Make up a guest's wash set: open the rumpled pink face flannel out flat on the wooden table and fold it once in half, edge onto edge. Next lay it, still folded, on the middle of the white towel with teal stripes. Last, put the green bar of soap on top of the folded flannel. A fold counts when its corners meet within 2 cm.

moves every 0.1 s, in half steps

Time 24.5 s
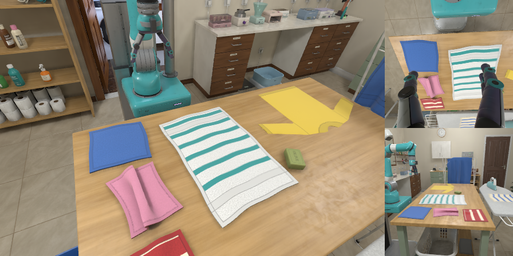C542 R470565409500600500591500542106t500437622i510562623m490562623e449520470

Rt500501500i500499500m500499500
R498502496500504500500t500509500i500491500m500491500
R498504490499510498500t500512500i500488500m500488500
R496508480499518498500t500511500i500489500m500489500
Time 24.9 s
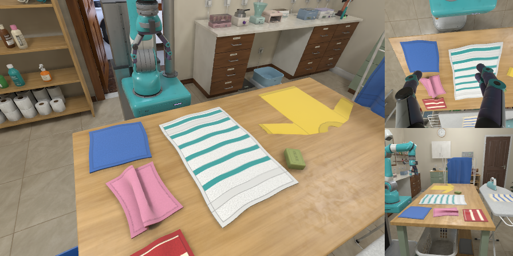C542 R470566407501600500593500538092t500446623i510553624m490553624e450520470

R495514467497528497500t500509499i500490499m500490499
R492520456496540495500t500507499i500489499m500489499
R490524446496550495500t500506500i500489500m500489500
R488528436495560493500t500506500i500488500m500488500
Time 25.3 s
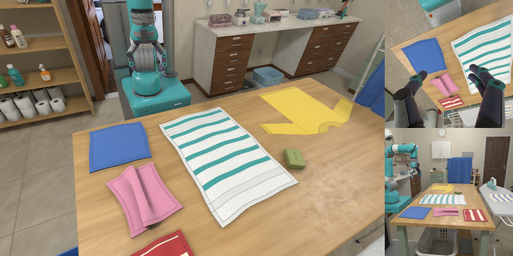C542 R468570397503600497600497508072t500454622i510541623m490541623e451520464

R488532427494566492500t500507500i500489500m500489500
R486534421494572492500t500507500i500495500m500495500
R485534419494574492500t500508500i500496500m500496500
R485536419493574490500t500508500
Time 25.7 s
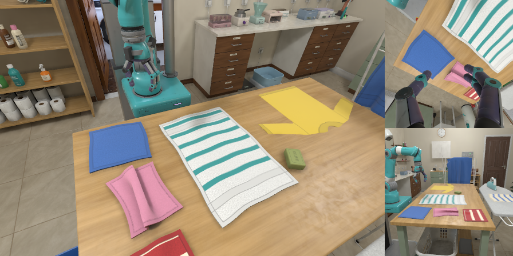C542 R465578381506599491590491457056t500463622i510533623m490533623e452522453

R486536421495572489500t500503500i500493499m500493499
R485536419494572487500t500499500i500499500m500499500
R487534419494572487500t500504500i500497500m500497500
R485534419495574485500t500503500i500502501m500502501
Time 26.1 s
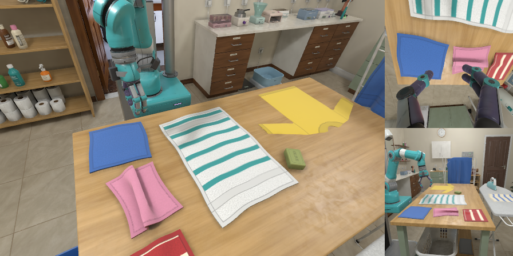C542 R462585364509598485555483418049t500466622i510530623m490530623e452526440

R485534419497574484500
R485536419497572482500i500502500m500502500
R487536419495572483500
R487536419494572481500
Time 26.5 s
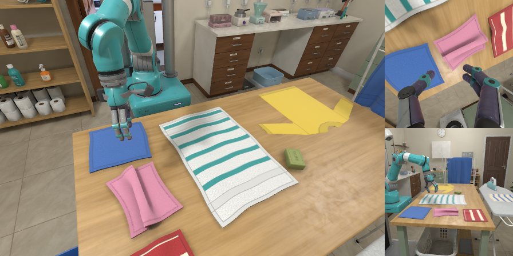C542 R459593347511597478503477403049t500468622i510531623m490531623e451533427

R487536419494572481500
R487536419494570481500
R486536417495570478500
R486534421493568479500
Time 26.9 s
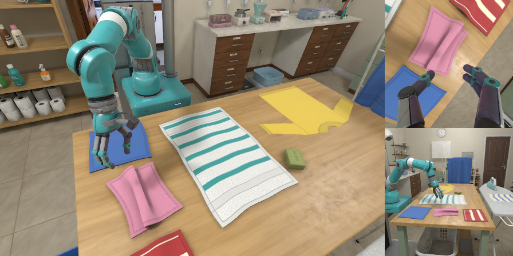C542 R456600330512594469452479415049t500468622i510532623m490532623e450544414

R487530429494562481500
R492524440493552483500
R493522449494542487500
R494516461496530491500
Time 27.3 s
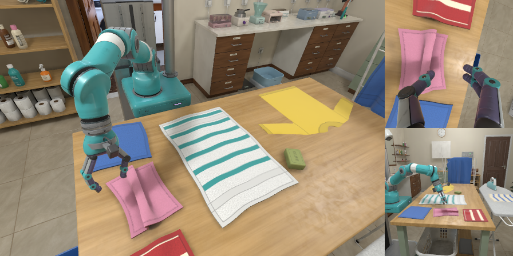C542 R454606318510592463423483438049t500468622i510532623m490532623e449555406

R496510476498520494500
R499504487498512496500
hold
hold
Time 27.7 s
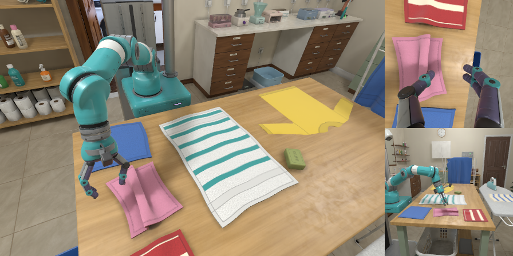C542 R453606315509592461419485444049t500468622i510532623m490532623e449560403

hold
hold
R499502498
R499510498
R500522500
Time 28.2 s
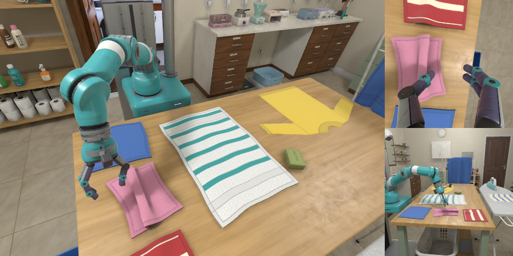C542 R453608315509592461419484444049t500468622i510532623m490532623e449560403

R500540500
R500558500
R499566498
R499564498
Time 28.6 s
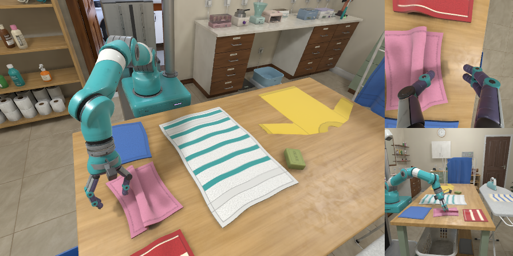C542 R453620315509592461419485444049t500468622i510532623m490532623e449560403

R500550500
R500532500
R500514500
hold
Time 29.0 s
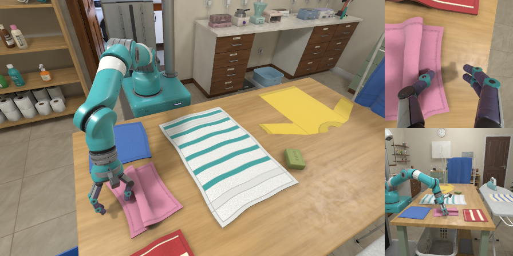C542 R453626315509592461419485444049t500468622i510532623m490532623e449562402

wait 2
R500502500
R500508500
R500512500
R500512500
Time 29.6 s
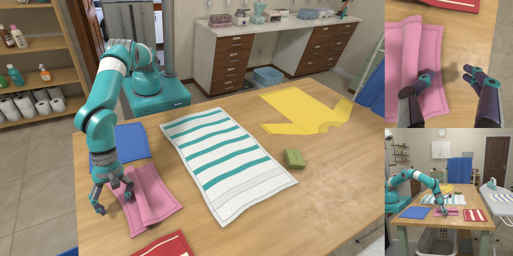C542 R453627315509592461419484444049t500468622i510532623m490532623e449562402

R500512500
R500512500
R500512500
R500512500
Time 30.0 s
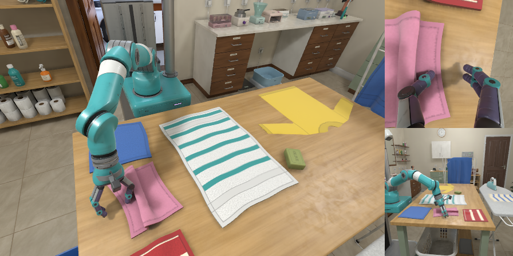C542 R453630315509592461419485444049t500468622i510532623m490532623e449563401

R500512500
R500514500
R499500498
hold
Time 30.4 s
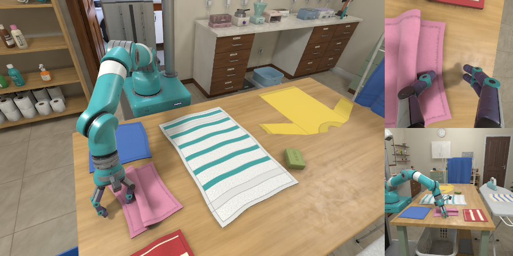C542 R453630315510592461419485444048t500469622i510532623m490532623e449563401

Rt500498500
hold
hold
hold
R494502501498502501500t500499501
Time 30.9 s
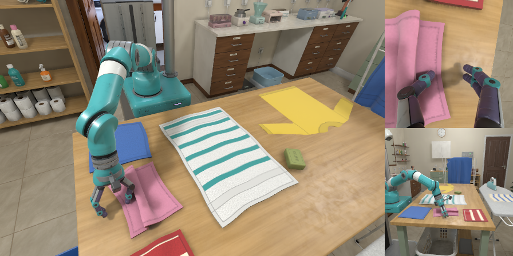C542 R453630315510592461419485444049t500468622i510532623m490532623e449564401

R485502500498504501500
R469502498498506501500
R455504497498508501500
R448504496498510501500
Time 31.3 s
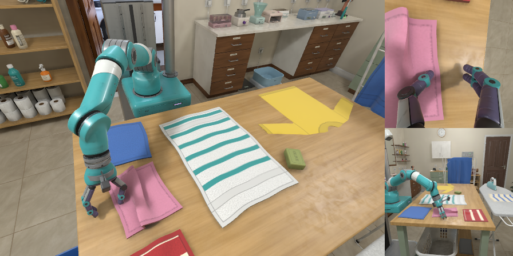C542 R446630315508591459416484448051t500466623i510532623m490532623e446563402

R448504496498510501500
R447504494497510499500t500502500
R447504494497510499500
R449504494498510501500
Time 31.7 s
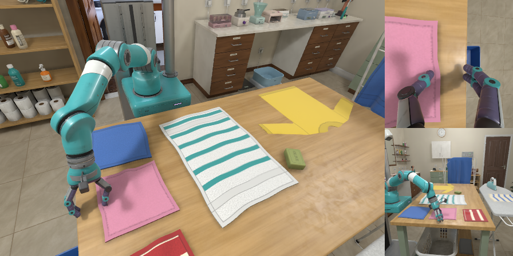C542 R436630314506590458412485455051t500466623i510532623m490532623e442564401

R452502495498510501500t500503500
R466490497
R480478498
R493468499
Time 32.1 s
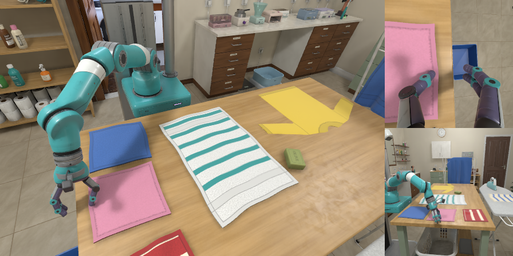C542 R430627313504590457411484458048t500469623i510532623m490532623e438565402

R499466498t500499500
R500478500500502500500
hold
hold
hold
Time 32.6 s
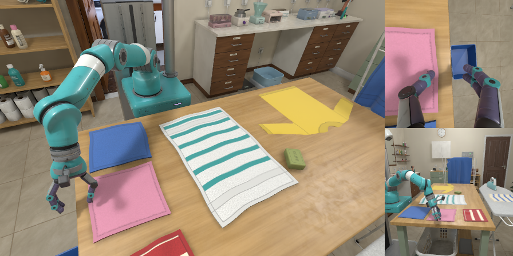C542 R430623313504590457410484459049t500468623i510532623m490532623e438563402

R513504499
R529510496499502503500
R546514495499504503500
R552518495499504503500
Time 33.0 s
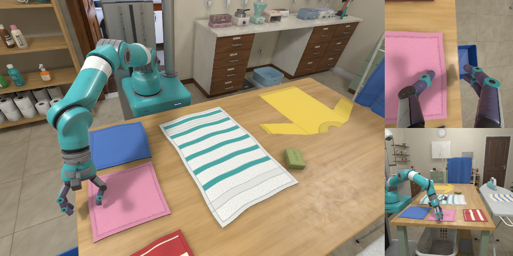C542 R437625313502590456410483461049t500468623i510532623m490532623e442563402

R544522496
R527522497500502500500
R510518498500502500500
R497512499498504501500
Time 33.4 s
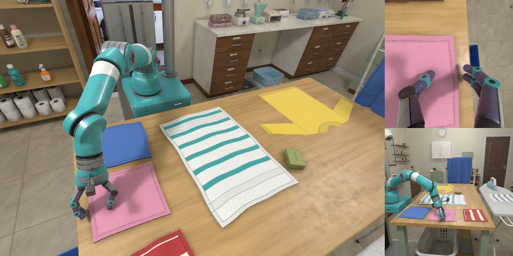C542 R441630312501590456409482462049t500468623i510532623m490532623e445564401

R482508499498508501500
R467504499498514501500
R458504499498518501500
R454504498496520502500
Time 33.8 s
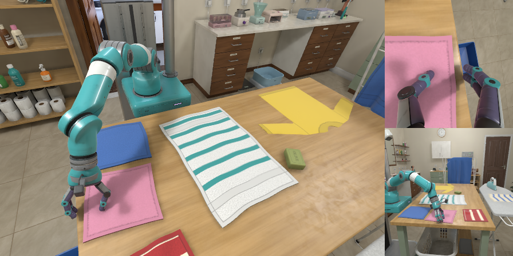C542 R435630312496589455406482472050t500467622i510532623m490532623e444564401

R453504496496520502500t500502499
R453504496496520502500
R453504496496522502500
R454502498496520502500t500501500
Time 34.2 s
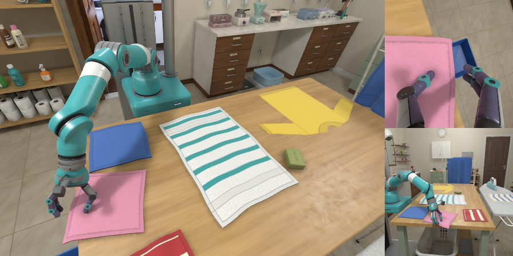C542 R425630311489588453403481487049t500468622i510532623m490532623e441565401

R464500498498516501500
R473500498498510496500
R484494503497504488500
R492490506495502478500t500501501
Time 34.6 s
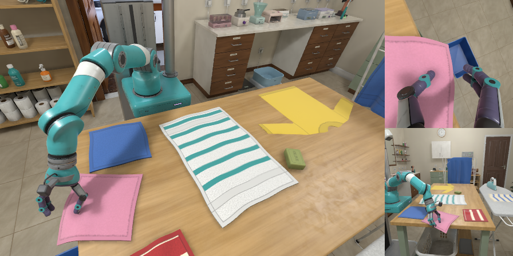C542 R421629312492588452401487493049t500468622i510532623m490532623e438565401

R491492510492502471500t500500501
R487498514492500466500
R483500516491500465500t500499500
R483502516490500463500
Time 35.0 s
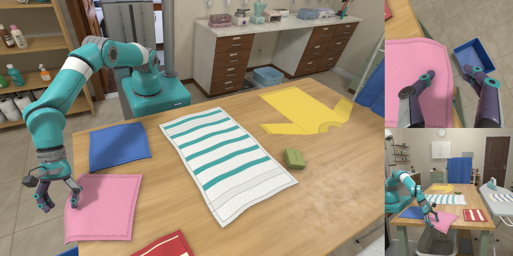C542 R418628314512584447401511494049t500468623i510532623m490532623e431562404

R488502514491500469500
R491500510495500478500
R495500504497500488500
hold
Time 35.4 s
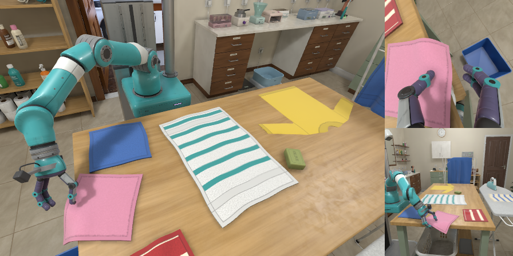C542 R417629316524579444403524493050t500467622i510532623m490532623e426562406

hold
hold
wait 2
R501502502499502494500
R501506502501502487500
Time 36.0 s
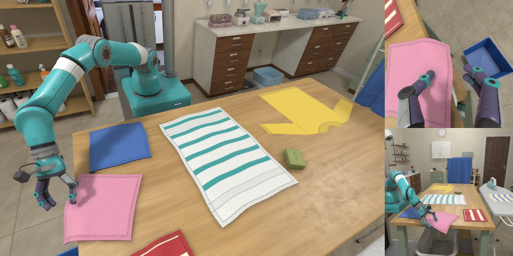C542 R417629316526579444404527494050t500467622i510532623m490532623e426562406

R499510503501504478500
R502514504500506470500
R502514506498506466500
R502514506500504465500
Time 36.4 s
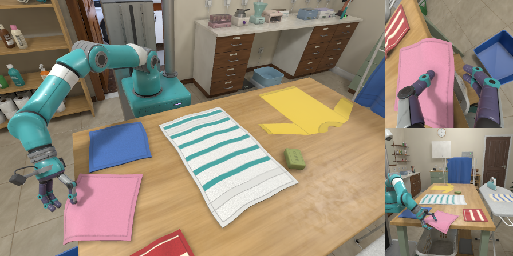C542 R418631317540572443412547498050t500467622i510532623m490532623e422567406

R503512503499502463500
R504510500499502463500
R509508501500502465500
R509508501501500467500
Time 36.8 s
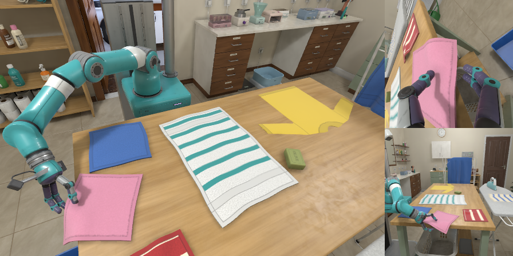C542 R419633317556560442426568499050t500467622i510532623m490532623e417575405

R507508501501500471500
R504506500500500480500
R502502499500500489500
hold
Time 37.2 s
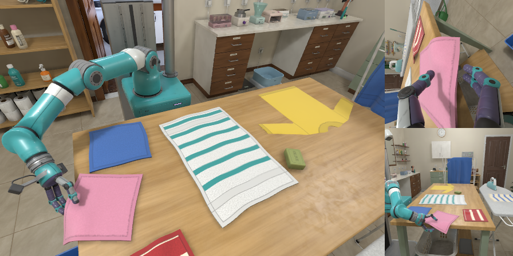C542 R420634317563553443435576499050t500467622i510532623m490532623e415582404

R500500500
hold
Rt500504500i500496500m500496500
Rt500505500i500495500m500495500
Rt500505500i500495500m500495500
Rt500505500i500495500m500495500
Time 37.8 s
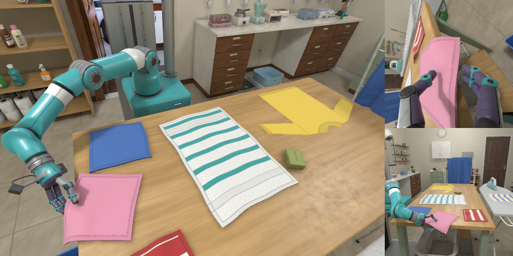C542 R420634317563553443435576499042t500471622i510528623m490528623e415582404

Rt500505500i500495500m500495500
Rt500505500i500495500m500495500
Rt500506500i500495500m500495500
Rt500506500i500495500m500495500
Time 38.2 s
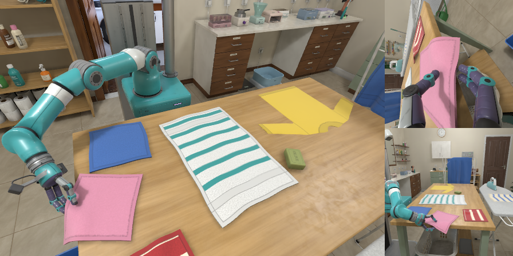C542 R420634317563553443435576499031t500477622i510523623m490523623e415582404

Rt500506500i500495500m500495500
Rt500506500i500495500m500495500
Rt500506500i500495500m500495500
Rt500506500i500495500m500495500
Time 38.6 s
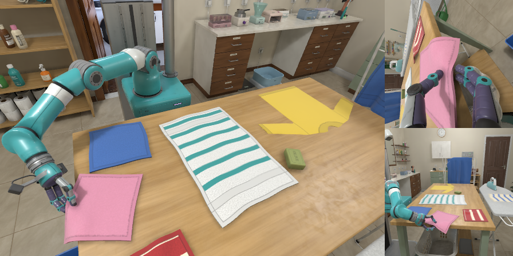C542 R420634317563553443435576499019t500484622i510517623m490517623e415582404

Rt500506500i500495500m500495500
Rt500506500i500495500m500495500
Rt500506500i500495500m500495500
Rt500506500i500495500m500495500
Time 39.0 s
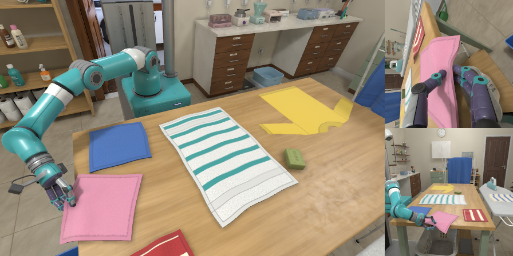C542 R420634317563552443435576499008t500490623i510512623m490512623e415582404

Rt500507499i500494500m500495500
Rt500507499i500494500m500495500
Rt500503499i500494500m500494500
Ri500493499m500493499
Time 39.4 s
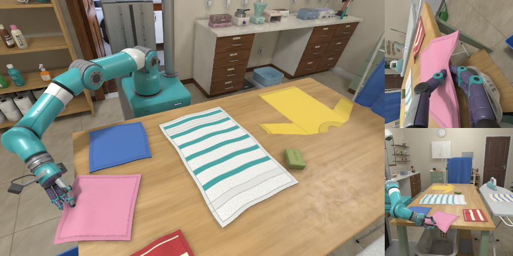C542 R420634318563552443436576499002t500490624i510507624m490508624e415582404

Ri500493499m500492499
Ri500492499m500492499
Rt500506498i500497499m500495499
Rt500511496i500495497m500494497
Rt500515494i500492496m500491496
Rt500517493i500490495m500489495
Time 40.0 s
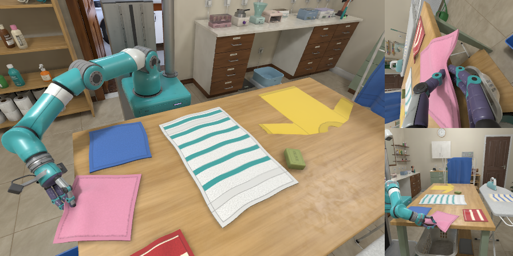C542 R420634317563552443436576499001t500490624i510504624m490506625e415582404

Rm500489495
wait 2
R500494500
R500484500499500503500
R508478499498500512500
R518474501500500520500
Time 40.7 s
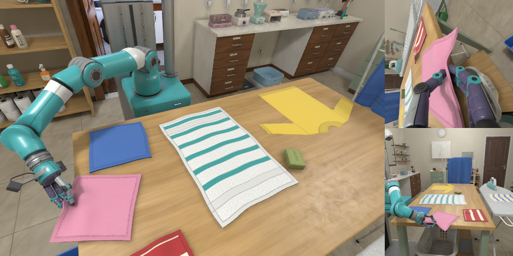C542 R421631317561554442433574499001t500490624i510504624m490507625e416578405

R522472501500500524500t500514494i500491496m500490495
R527470502500500526500t500514493m500487494
R527472502500500526500t500513494m500488495
R526476500500500526500t500510495i500493497m500491496
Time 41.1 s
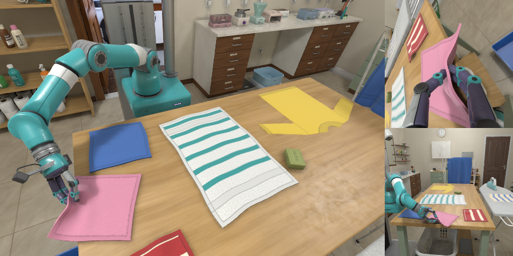C542 R426626318550564442421561499001t500491624i510505624m490508625e422565406

R529480501500500526500t500510496i500494497
R531482502500500526500
R533486501500500526500m500492497
R535488500500500526500
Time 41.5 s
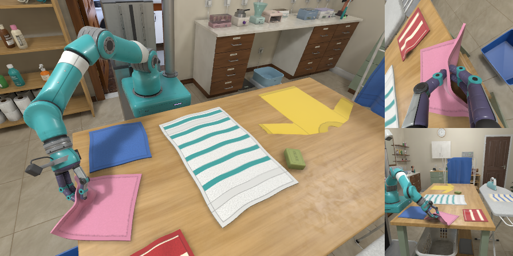C542 R432622318537572442411545499001t500491624i510506624m490507625e430556408

R536492502500500526500
R538494501500500526500
R538498501500500526500
R538500501500500526500
